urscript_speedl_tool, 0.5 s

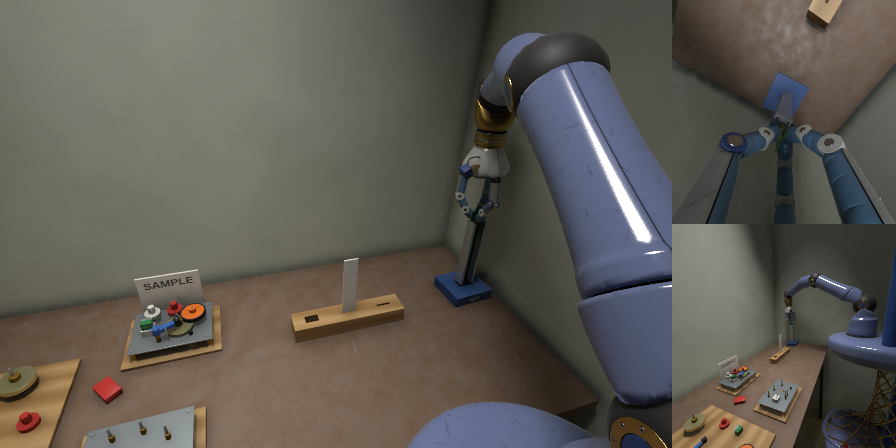R 313 375 711, 1 100 -7, -28 7 96, 3, tips 0 -12 148, 7 4 146, -7 5 146. Base. Camera 586, 1 50 87, 100 -2 0

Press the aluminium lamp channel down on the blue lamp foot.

speedl(in_tool([0.000, 0.000, 0.000, 0.00, 0.00, 0.00]), a=5)
rq_move(193)
set_thumb([0.000, -0.023, 0.000])
set_index([0.030, 0.018, 0.001])
set_middle([-0.032, 0.016, 0.001])
set_base([0.000, 0.000, 0.000])
